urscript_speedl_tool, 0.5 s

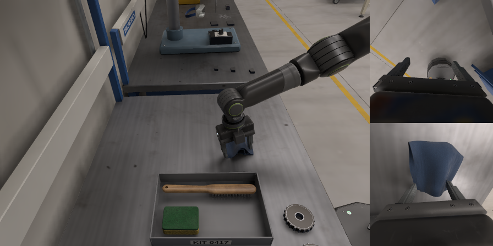R 147 626 589, 18 98 4, 96 -18 22, 78. L 596 553 -88, 0 100 0, -69 0 72, 110. Camera 1547, -3 65 76, 100 5 0

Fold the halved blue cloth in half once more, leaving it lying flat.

speedl(in_tool([-0.001, 0.006, 0.008, 0.16, 0.01, 0.00]), a=5) # right
rq_move(51) # right
speedl(in_tool([0.000, 0.000, 0.000, 0.00, 0.00, 0.00]), a=5) # left
rq_move(0) # left
